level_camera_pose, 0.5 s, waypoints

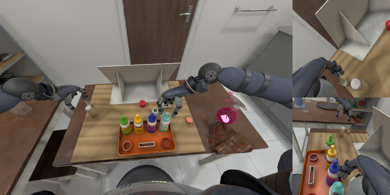R 94 407 249, -13 90 -41, -90 7 43, 36, tips 15 21 124, 24 71 125, 6 72 126, -10 41 62, -21 40 56. L -338 433 324, 0 100 0, -30 0 -95, 60, tips 15 -9 125, 24 -84 126, 6 -84 126, -10 -40 66, -21 -39 59. Base. Camera 584, 0 77 64, 100 0 0
R523602312487590459410507543036t500500500i500500500m500500500r500500500l500500500 L415608331500600500470500405060t500500500i500500500m500500500r500500500l500500500 B500500500

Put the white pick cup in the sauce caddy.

R524599313487590459410507543037t500499500i500502500r500499505l500500503 B499500500
